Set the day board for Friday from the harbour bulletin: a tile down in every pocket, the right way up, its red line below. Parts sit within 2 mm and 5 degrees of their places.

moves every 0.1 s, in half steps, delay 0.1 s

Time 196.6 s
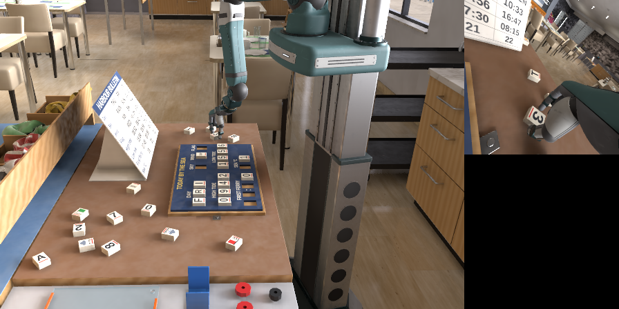C527 R486683666497600498443500582019t515523625i515571625m506543574e501543653

Rt500504500i500496500m500500501
Rt500504500i500496500m500500501
Rt500501500i500499500m500500501
R500500500502496499500t500503499i501497499m500500498
R499500498510478488500m500500497
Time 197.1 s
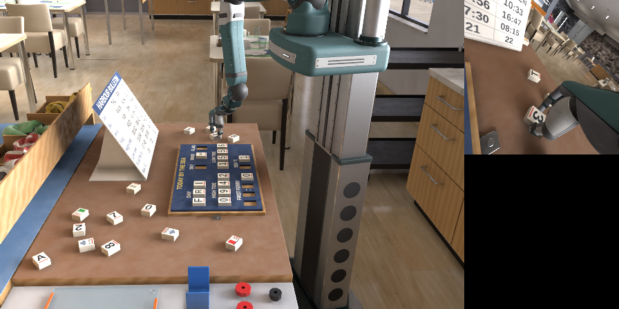C527 R486683666497600498443500582015t515525625i515568625m506543574e501543653

R497502495519458478500t500505499i500495499m500500497
R495502495530442473500m500500497
R496502491539434472500m500500497
R499502489545434473500m500500497
R501504490550438477500
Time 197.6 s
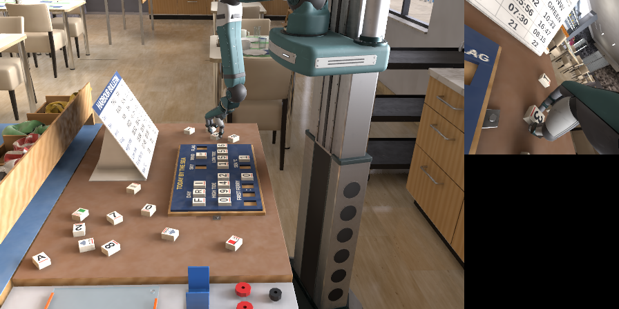C527 R486683666513596525413499549014t515526624i515567625m506543569e498545650

R501506490551446481500
R501504490545458488500
R502502494529476494500
hold
hold
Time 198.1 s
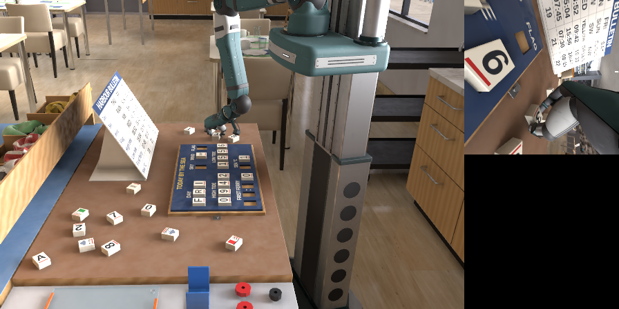C527 R486683665509579560401500515014t515526624i515567625m506543568e496553647

hold
Rt500502500i500498500
R498498499t501500500i500500501
Rt500498500i500502500
R501494498t500496500i500504500
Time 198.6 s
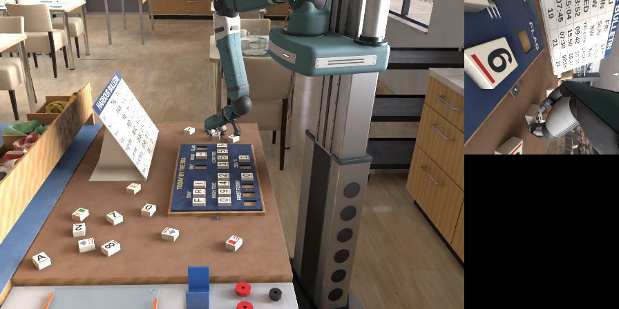C527 R486683665508579561401500514015t515526624i515568626m506543568e496553647

R502482501t500490500i500510499m500500502
R502468501498504501500t500491500i500508500
R501460502485520515500m500500505
R503456503470540531500i500502500
R505462505459556542500m500500503
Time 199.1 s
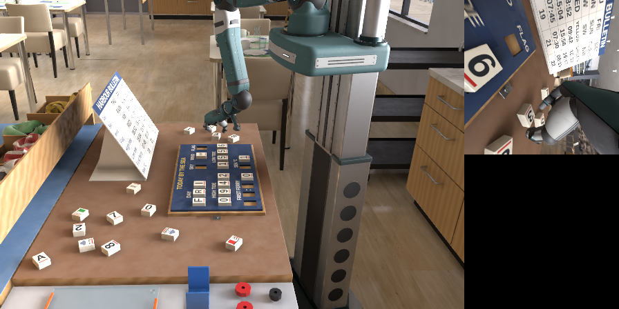C527 R486676665508584554403494523029t515516624i515577625m506543572e497545649

R509472507455564548500
R509482507454566551500m500500501
R511490505454568551500
R511496505456568554500
R513500504456568554500
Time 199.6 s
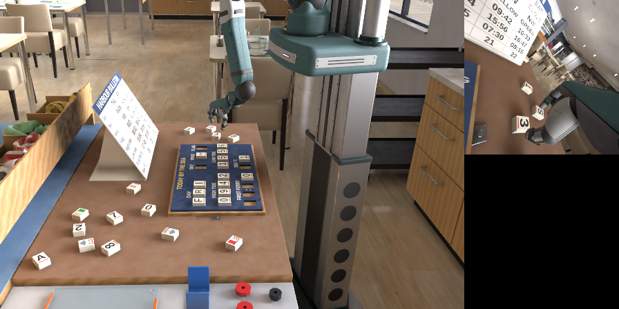C527 R487671665490598520435478573030t515515624i515578625m506543574e501540652

R514508502458568554500
R515514500458564553500
R513522499467552545500
R509526498477538531500
R507520498487520517500
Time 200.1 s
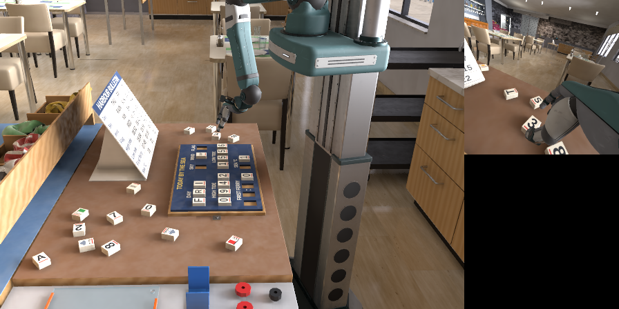C527 R488673664451587502494495600031t515515624i515578625m506543574e505546655

hold
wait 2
R500500500
hold
hold
R492518506
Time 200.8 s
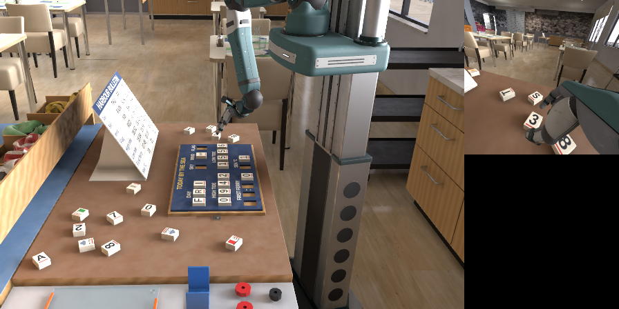C527 R489676664445583502503500600031t515515624i515578625m506543574e505549655

R486536513
R488540511
R495530503
R500516500
hold
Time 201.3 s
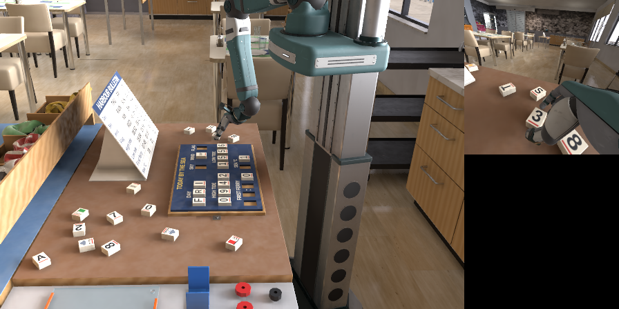C527 R487684665444583501502500600031t515515624i515578625m506543574e506556654

hold
hold
Rt500512500i501488500
hold
Rt500508500i500492500
Rt500502499i500498499m500500499
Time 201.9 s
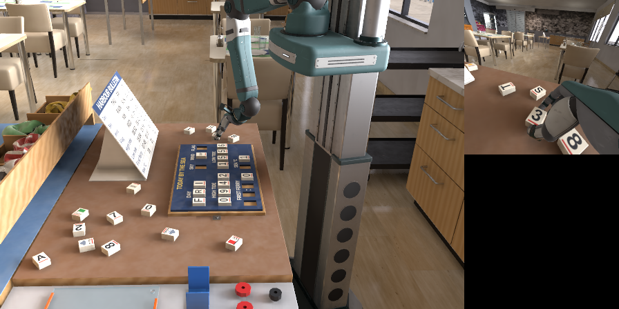C527 R487684666444583501503500600020t515522625i515571626m506543574e506556654

R498500501501490490500t500503499i500497499m500500497
R493498502502476471500t500506499i501494499
R491496504506460458500m500500497
R489494501510446451500m500500497
R489496501512442451500
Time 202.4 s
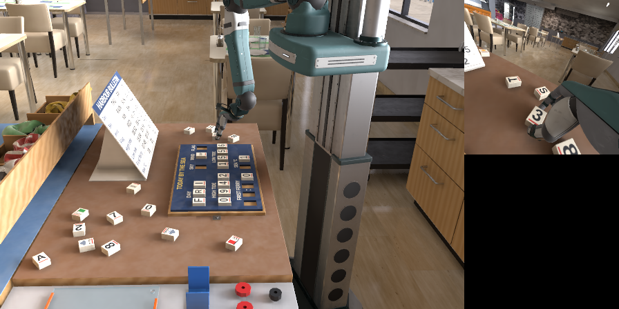C527 R486683666469595494476499597020t515522625i515571625m506543570e504548654

R492496500513448460500
R494490498510462474500m500501498
R498476499506480487500
R496456486501492496500
R493438459496494501500
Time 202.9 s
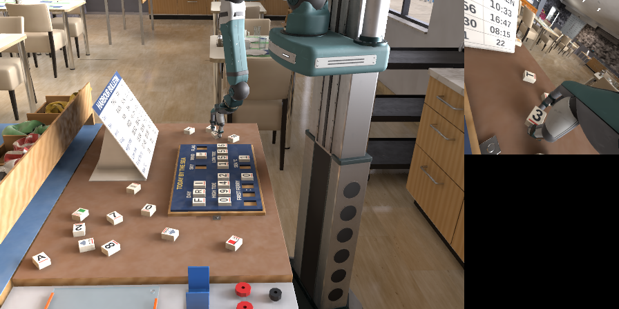C527 R486679665492600495449500586021t515522625i515571625m506544567e501539653

R491436423494490500500
R493450392494484500500
R497468370494480500500
R504482362494476500500
R511490360494474500500
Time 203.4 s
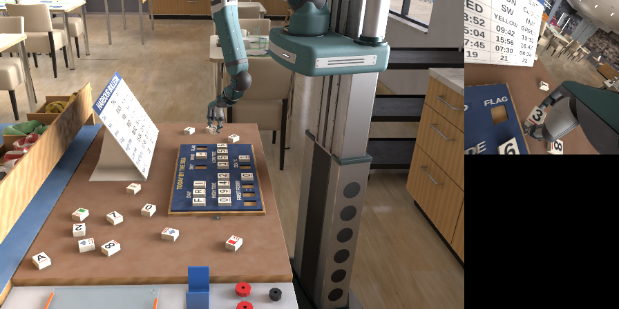C527 R485667638493599489437504578021t515522625i515571626m506544567e490530641

R517496361494470498500
R521502360494466498500
R525504361494462498500
R531506361494458498500
R537506363494454498500
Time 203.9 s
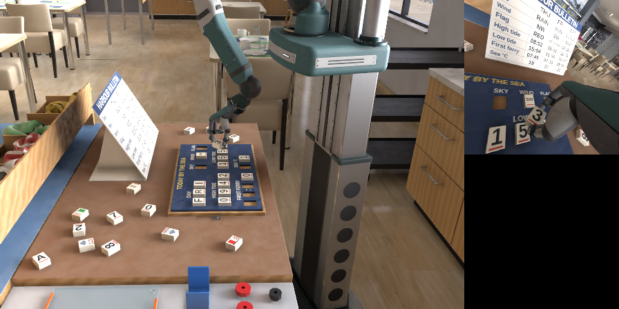C527 R492667603499599484416508554021t515522625i515571625m506544567e474539616

R546506366494450498500
R556508370497446497500
R563514374497440497500
R572522379495436496500
R570532399495444496500
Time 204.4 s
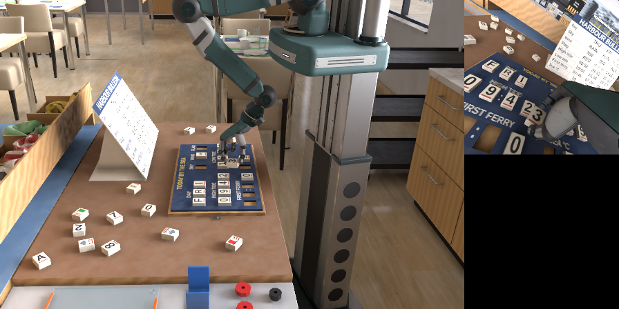C527 R505669574509598484401511512021t515522625i515571626m506544567e469548581

R555540432497458497500
R533534464499476498500
R515518485498490499500t502506499
R505506495498498499500
R501500496
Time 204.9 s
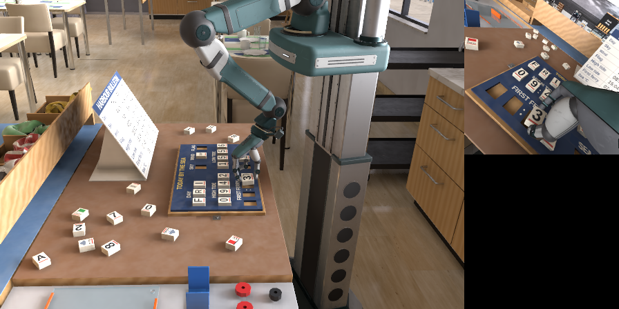C527 R515676562515598485402512486020t516522625i515571626m506544567e477559553

hold
hold
hold
R502506501498500501500t500506499i500494499
R502512499497500503500
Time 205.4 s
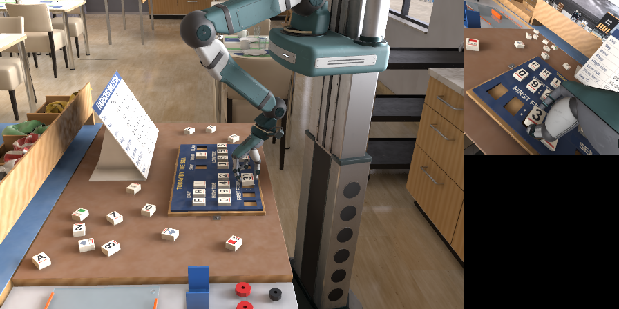C527 R515676562514598485402512486020t516522625i515571626m506544567e478559552

R502512501m500500499
R500510500
R497506497
R494506492498500501500
R497508495493500510500
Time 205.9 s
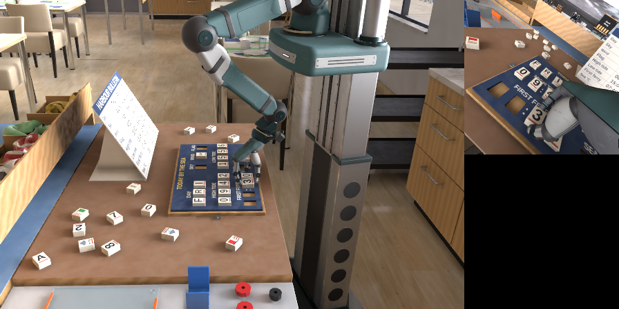C527 R514679561513598483402511486020t516522625i515571625m507544566e479562552

R504512501491500518500
R507512504493500517500
R508508502495498511500
R504508501498500506500
R502508501499500504500
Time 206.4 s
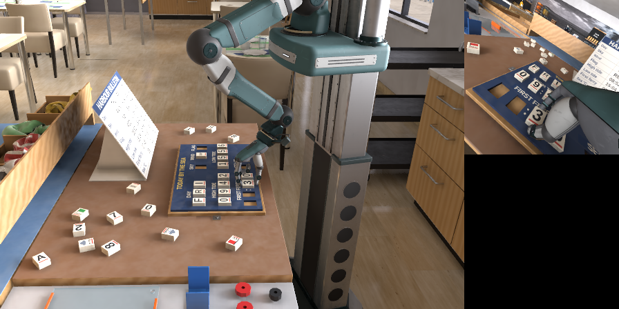C527 R515680561502598478401499485020t515523624i515571626m507544566e482571553

R500508500499500502500
hold
Rt500504500i501495499
Rt500501500i500498500
R500506500t500499500i500501500
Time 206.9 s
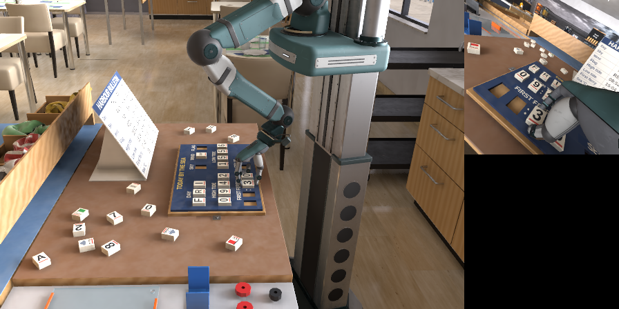C527 R515680561502598478401499485020t515523624i515572626m507544566e482571552

R500504500t500497500i500503500
R500500500t500494500i500505500
R500488500t500490500i500508499m500499504
R496470499t500489501i500505500m500500505
R472454488504496501500t500495500m500500506
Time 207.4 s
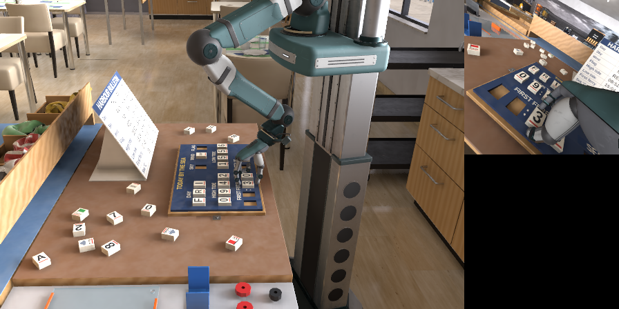C527 R515678561502598478401498485030t515516624i515579625m507543568e482570552

R442448471506490502500t500499500m500500504
R413456456509486505500t500502500m500500503
R393468447511484505500
R383478442512484503500
R382482441512484503500
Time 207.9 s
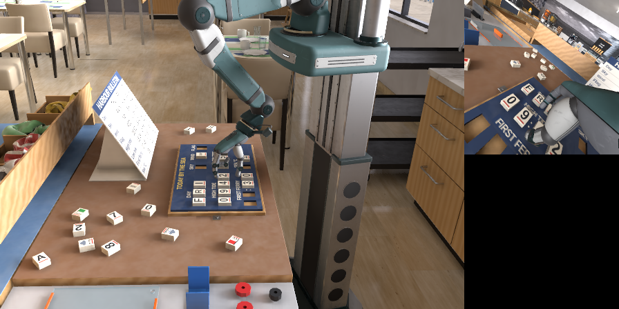C527 R492667550501599486404497473033t515514624i515580626m506544574e477541549

R382486441512484503500
R380490441511484505500
R381494443511484505500
R384498446513484506500
R385502444512482503500
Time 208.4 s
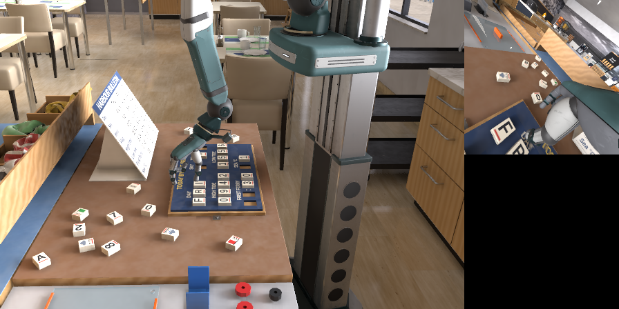C527 R461666536498600497409497459033t515514624i515580626m506544574e478526548

R384506440512484503500
R384508440511484505500
R385512444511484505500
R384520446511484505500
R393530451509486505500
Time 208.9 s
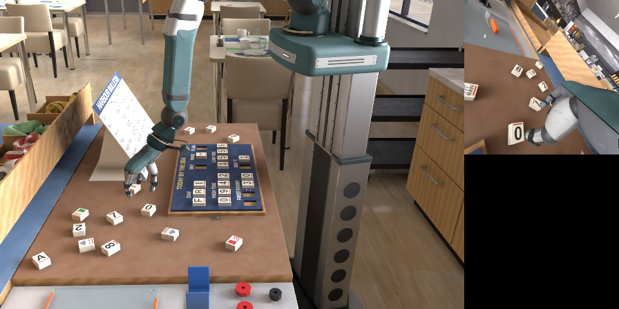C527 R430669521495600507416500446033t515514624i515580626m506544574e478532548

R421536463507490504500
R455534477503494503500
R480522490501496502500
hold
hold
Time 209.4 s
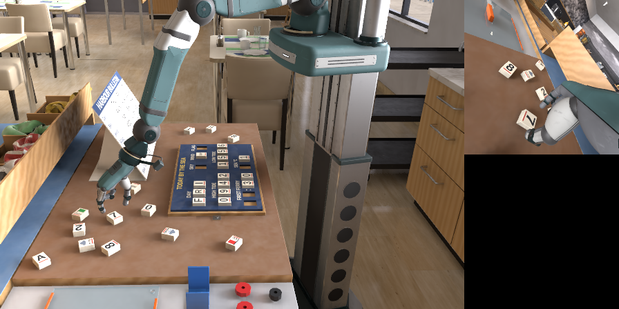C527 R418675516493599511419501441033t515514624i515580626m506544574e477543547

hold
hold
R498520499t500505500i501495500
R494536498
R496540499t500501500i500498500
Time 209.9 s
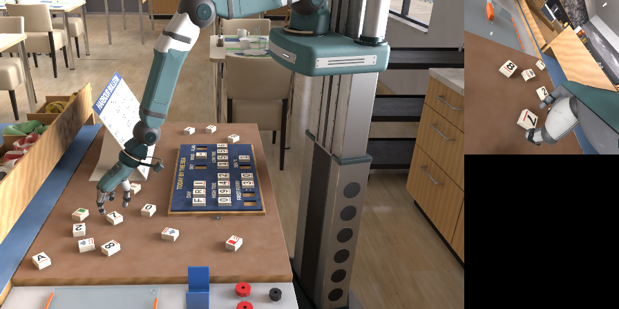C527 R418679515493599511419500441028t515517625i515577626m506544574e478548548

R498530499t500505499i500495499m500500499
R499518502t500499500i500499500m500500501
Rt500503500i500495500m500500499
Rt500499500i500501500m500500501
hold
Rt500505500i500494500
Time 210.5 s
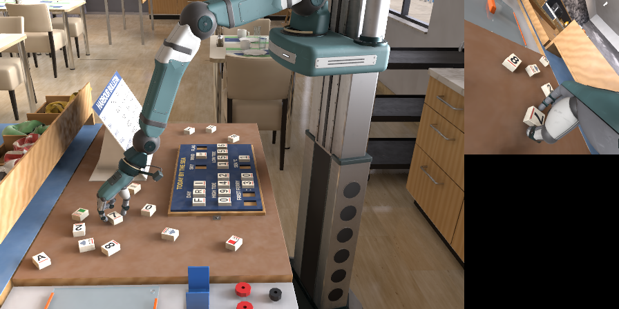C527 R417683516493599511419500441025t515519624i515574625m507544574e478552548

Rt500512500i500489500
Ri500488500
Rt500506500i500494500
Rt500501499i501496499m500500499
Rt500503499i501495498m500500497
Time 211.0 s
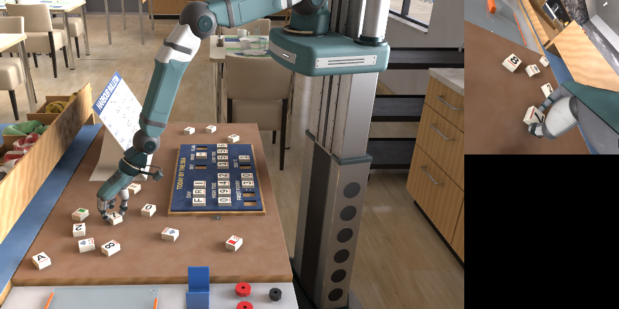C527 R417683515492599511419500441015t515525625i515567626m507544574e478552548

R502502501501498502500
R502502499510482509500t500507499i500494499m500500497
R504502495520466518500m500500497
R505502495526454526500
R509504498528448535500m500500497
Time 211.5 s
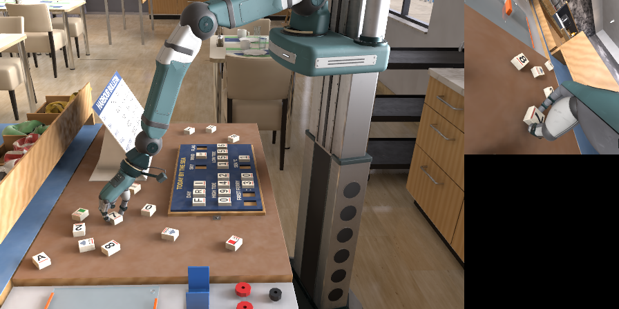C527 R417683515478596519434500425015t515525625i515566626m507544570e479552547

R511506499528448541500
R511508499527452545500
R508508500522460546500
R508504502516470540500
R504488501509484526500
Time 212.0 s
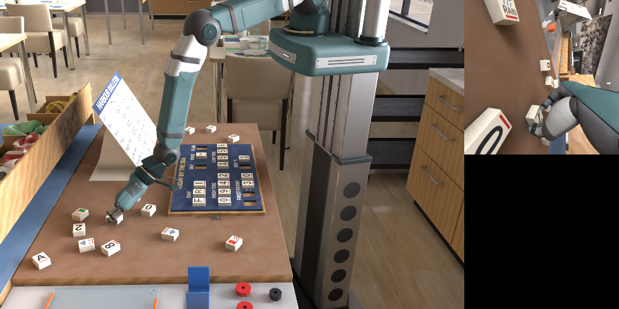C527 R418684515437574522467500405015t515525625i515566626m507544568e481558545

R506472502
R524454509500500500500
R551444519500500494500
R582448527500500492500
R603458533501500488500
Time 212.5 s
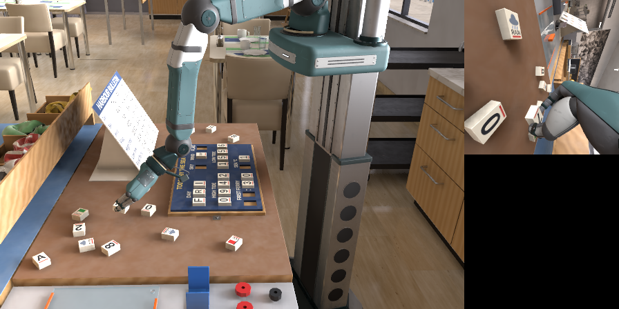C527 R428673518435573521470501405015t515525625i515566626m507544568e480544543

R612470538501498488500
R615478543501498488500
R617486543502498486500
R618488544502498486500
R621492543502498486500
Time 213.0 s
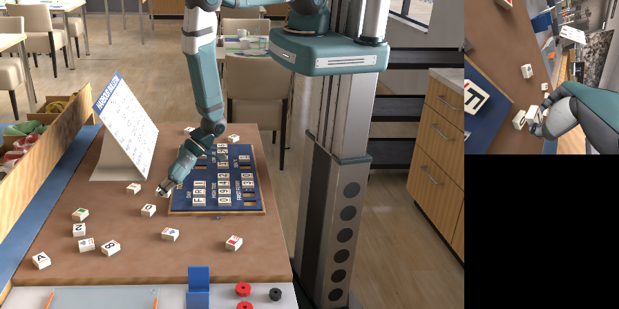C527 R459667528443580521472506404015t515525625i515566626m507544568e483534538

R623498543501496488500
R620502545503494488500
R620504547504492487500
R620510545505490489500
R620518545505488489500
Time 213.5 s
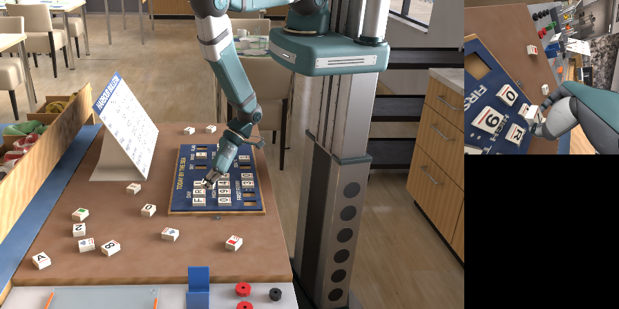C527 R491667539451585520479511403015t515525625i515566626m507544568e488539531

R619524542503486488500
R612528538503484488500
R586534527505484491500
R554538515504488495500
R525526507
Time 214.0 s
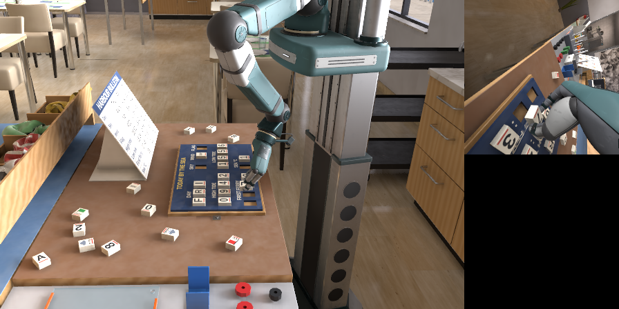C527 R515675547455588517493515401015t515525625i515566626m507544568e499557523

hold
R502502499501500498500
R501500498
hold
hold
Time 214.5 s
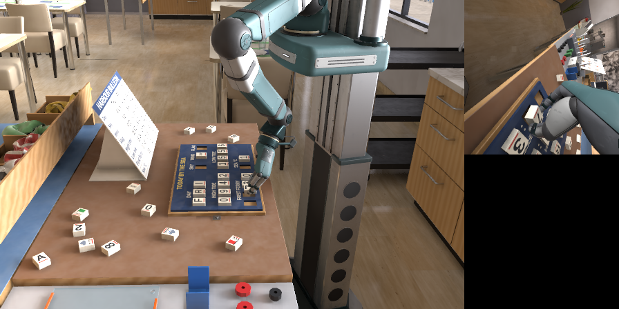C527 R517677548456588517494516401015t515525625i515566626m507544568e500558522

hold
R502506501496496505500t501506499i501493498m500500499
R502512501495492511500
R502514501497492510500
R498512499
R495508495
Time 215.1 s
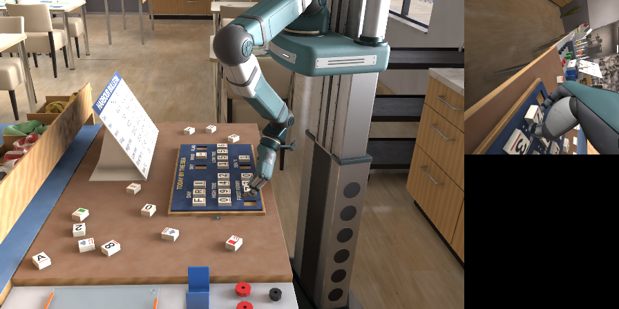C527 R517678548451586513497513401015t515525625i515566626m507544567e501563523

R491504493498500501500
R495506496488500511500
R499510504480500519500
R502510507479500521500
R502510507485500517500
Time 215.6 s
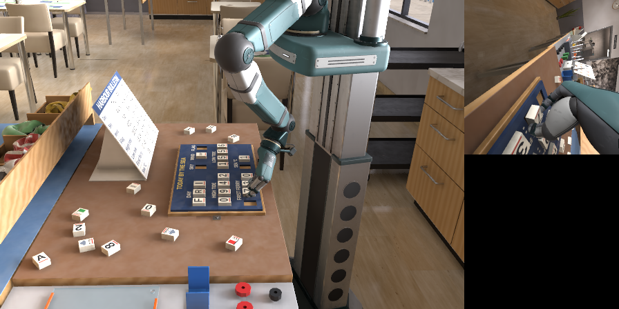C527 R516680547443582505497504400015t515524625i515565625m507544567e503572526

R501508504491500508500
hold
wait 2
Rt502503500i501496500
R498504499t500499500i500499500
R498502499t500498500i500502500
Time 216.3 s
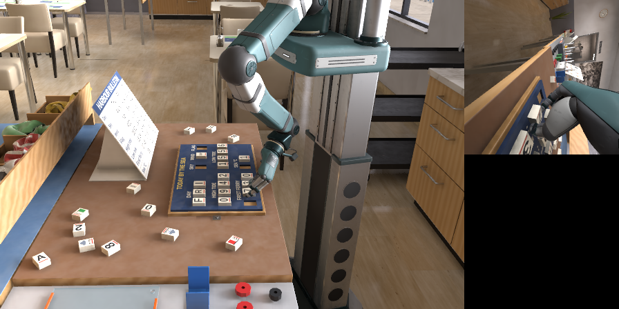C527 R516680548439579501497498400015t513525624i515567626m507544567e504576527

R498498499t500495500i500504500
R498484499t501493500i500508500m500500502
R494468498499504498500m500500505
R472452490491522489500t501498500m500500506
R441442481481542478500t501500500i500501500
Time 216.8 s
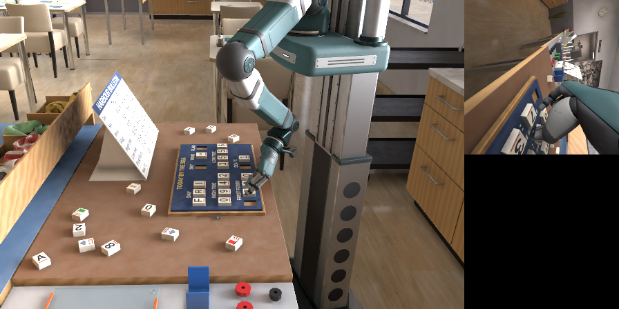C527 R513674547441581502490496401025t514519624i515575626m507544571e500570527

R413450475471560469500m499500503
R394464476462572464500
R384476475457576463500
R380482476452576464500
R378490476450574465500
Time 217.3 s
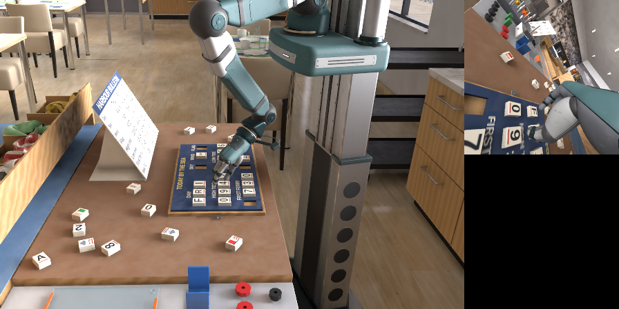C527 R488666540471596499431478431025t515519624i515575626m506544574e483545538

R374498477450572465500
R372504476447570466500
R374510477443570467500
R376524475442568469500
R384536477446564472500
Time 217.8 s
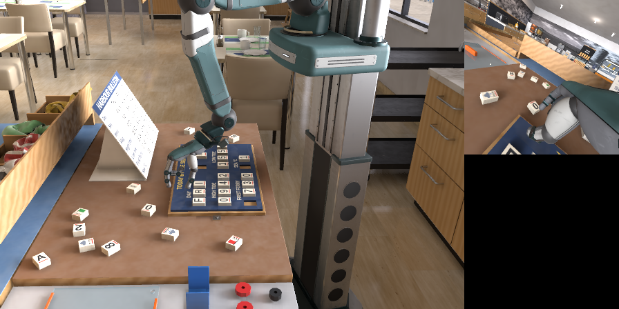C527 R456668532489592462401487497025t515519624i515575626m506544574e476538549

R413544486460548480500
R446544493474530489500
R475530499489514495500
hold
hold
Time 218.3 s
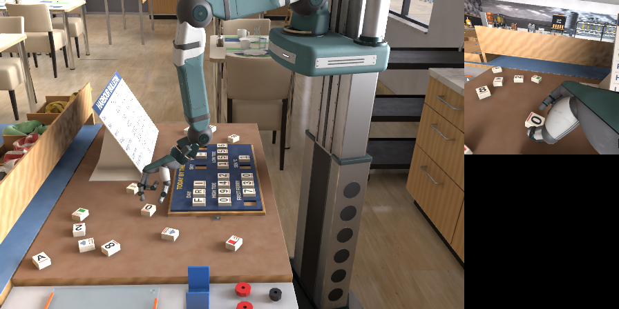C527 R443676528487583446403500523025t515519624i515575626m506544574e476546552

hold
R499500502
hold
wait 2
R491516495
R481530493
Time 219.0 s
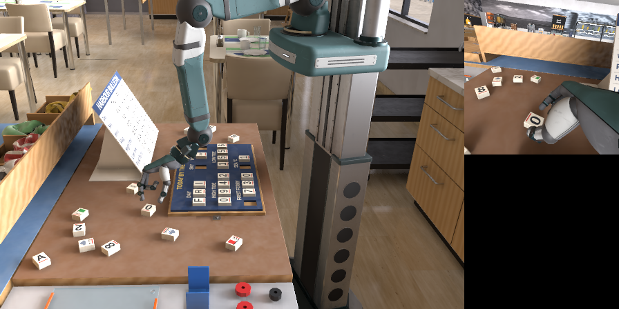C527 R442677529487583446403500523025t515519624i515575626m506544574e475546552

R485534494
R496528499
R501516502
hold
hold
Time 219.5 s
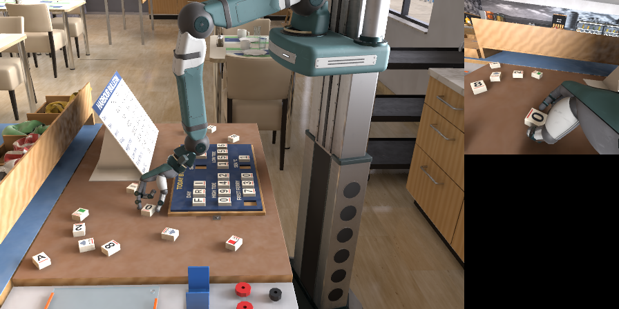C527 R440683528487583446403500523025t515519624i515575626m506544574e476553553

hold
Rt500512500i500487500
hold
Rt500508500i500493499
Rt501504499i501494498m500500499
R499498498509492498500m500500497
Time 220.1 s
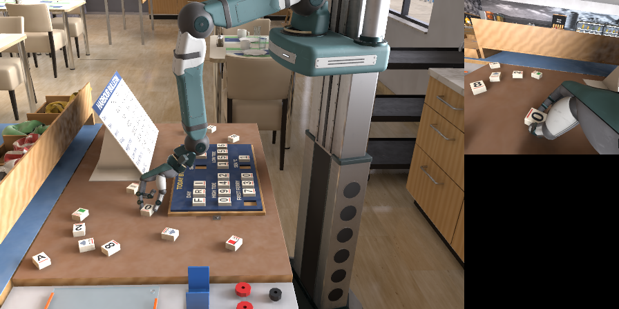C527 R440683528487583446403500523014t515526625i515567626m506544574e476553553

R497496495526478497500
R496496493540464497500m500500497
R496496491547452497500m500500497
R498496491549446502500
R498496491548442505500
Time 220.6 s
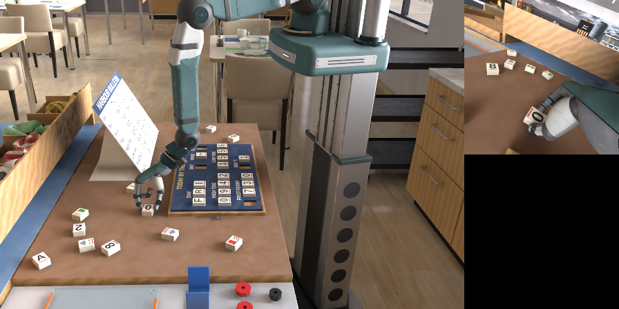C527 R440683527502597475401499489015t515525625i515567625m506544569e476546551

R500498492545440511500i501496499m500500498
R503498490542438514500
R504500493538438519500
R504500493537440525500
R508502494534440528500
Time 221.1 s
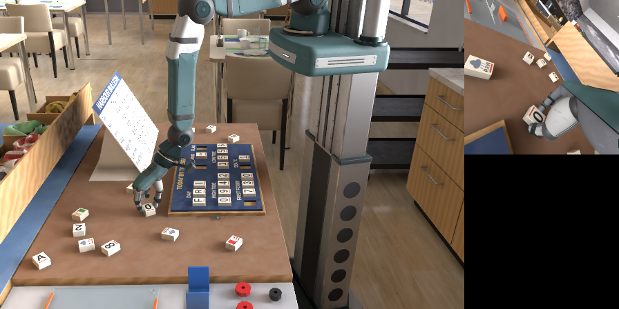C527 R440683527490599512421499438014t515525625i516567625m506544567e477543547

R510502494532442534500
R509504498530444540500
R511506499529446546500
R511506499526454547500
R508506500520464545500
